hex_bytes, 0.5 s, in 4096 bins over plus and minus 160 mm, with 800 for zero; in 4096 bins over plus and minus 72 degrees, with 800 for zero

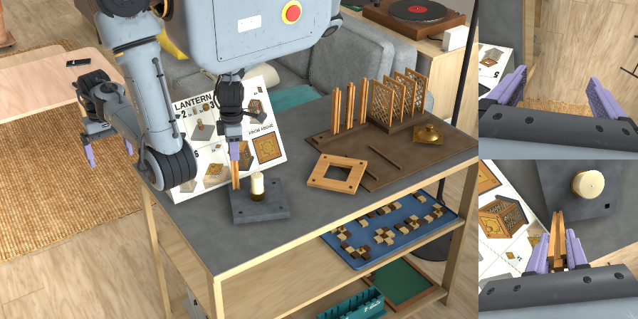R -68 988 1400, -1 100 1, 11 1 -99, 25. L -389 856 1230, 0 100 0, -88 0 -48, 94. Base. Camera 1966, -3 59 81, 100 5 0

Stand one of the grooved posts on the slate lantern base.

8008007DD800800800FFF800800800800800800000800800800
